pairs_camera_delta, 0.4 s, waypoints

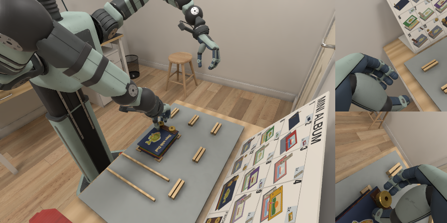R -25 44 707, 8 77 63, 40 -60 69, 33, tips 12 16 104, 20 62 105, 5 62 105, -9 34 55. L 147 -179 739, -16 94 31, -83 -30 48, 30, tips 13 -18 104, 18 -61 105, 3 -61 105, -11 -61 102. Base. Camera 534, -8 -77 -63

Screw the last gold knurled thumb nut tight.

R: position x=-2 y=+1 z=+1 rotation rx=-4.0 ry=-40.3 rz=-32.8 grip=+1 thumb thumb_x=+0 thumb_y=+0 thumb_z=+0 index index_x=+0 index_y=+0 index_z=+0 middle middle_x=+0 middle_y=+1 middle_z=+0 ring ring_x=+0 ring_y=+0 ring_z=+0 | L: position x=+1 y=+0 z=+1 rotation rx=+0.1 ry=-0.1 rz=+0.1 grip=+1 thumb thumb_x=+0 thumb_y=+0 thumb_z=+0 index index_x=+0 index_y=+0 index_z=+0 middle middle_x=+0 middle_y=+0 middle_z=+0 ring ring_x=+0 ring_y=+0 ring_z=+0 | base forward=+0 left=+0 turn_left=+0.0
